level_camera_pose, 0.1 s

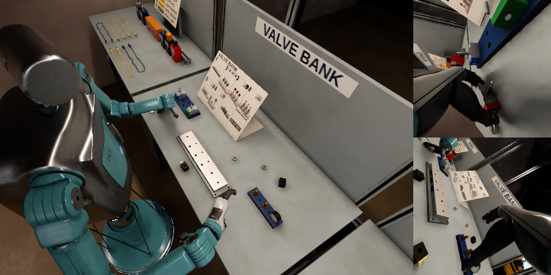R 78 804 295, 44 84 31, 23 -44 87, 96, tips 15 -12 123, 21 106 124, 4 106 125. L -256 952 964, -58 79 19, -33 -1 -94, 77, tips 15 -1 125, 24 -92 126, 7 -93 126. Base. Camera 977, 0 79 61, 100 0 0
R520701324544584531523456587096t500500500i500500500m500500500 L436738491442579519467499406077t500500500i500500500m500500500 B500500500

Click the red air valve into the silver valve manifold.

hold
